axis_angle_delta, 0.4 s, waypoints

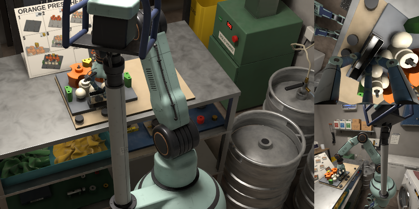R 429 101 83, -7 5 -100, 100 1 -7, 17, tips 0 -24 147, 7 10 142, -8 10 142. Base. Camera -1016 544 1444, 66 -31 -69, -39 -92 4

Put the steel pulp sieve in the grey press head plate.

position: 0.0 0.0 -1.0; rotation: -0.91 0.42 0.03 0.4; gripper: 0.2; thumb: 0.0 1.4 -0.6; index: 0.0 -0.7 -0.1; middle: 0.2 -0.7 -0.2
base: 0.0 0.0 0.0
